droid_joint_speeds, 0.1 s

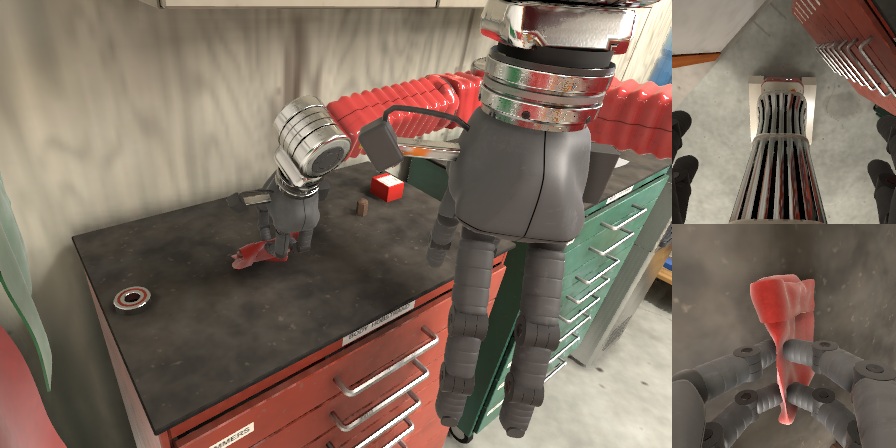R joints 85 41 -90 87 -120 91 -79, 620 -329 82, 26 -36 -90, 52 -73 45, 0, tips 18 -8 144, 18 7 143, -18 8 144, -18 -7 143. L joints 132 14 -111 102 -51 75 -15, 399 -5 266, 0 0 -100, 0 -100 0, 126, tips 18 74 147, 18 -74 147, -18 -74 147, -18 74 147. Torso joints 567. Camera 477 235 479, 8 -84 -53, -99 -14 7

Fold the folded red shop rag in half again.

[-0.09, -0.10, -0.13, 0.35, -0.23, 0.12, 0.49, 1.00, 0.000, 0.000, 0.000, 0.000, 0.000, 0.000, 0.000, 0.000, 0.000, 0.000, 0.000, 0.000, 0.00, -0.01, 0.00, 0.00, 0.00, 0.00, 0.00, 0.00, 0.000, 0.000, 0.000, 0.000, 0.000, 0.000, 0.000, 0.000, 0.000, 0.000, 0.000, 0.000, 0.001]
